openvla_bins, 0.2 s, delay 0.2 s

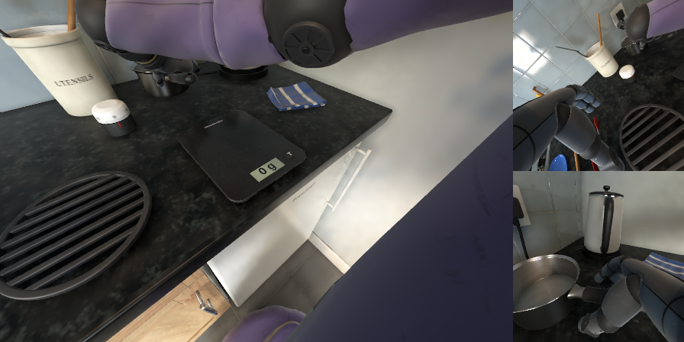R -204 -233 454, -37 21 90, 76 -49 43, 59, tips 17 3 106, 26 78 106, 7 78 106. L -280 -26 109, 0 67 74, 64 57 -51, 83, tips 17 11 104, 26 -92 107, 7 -92 107. Head -40 48. Camera 247, 0 -67 -74

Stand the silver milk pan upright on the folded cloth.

128 128 128 128 128 128 164 128 132 128 128 124 128 128 124 128 128 128 128 128 128 128 255 128 128 128 128 128 128 128 128 128 128 128
